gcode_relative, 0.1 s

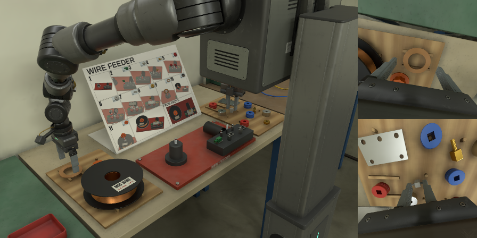R 482 -433 38, 0 0 -100, -96 -27 0, 28. L 573 373 57, 0 0 -100, 100 -3 0, 102. Base. Camera -414 755 731, 65 -61 -46, -69 -73 -1

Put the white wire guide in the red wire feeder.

T1 G91 G1 X0.3 Y0.0 Z-0.5 A0.0 B0.0 C0.0 S0.0
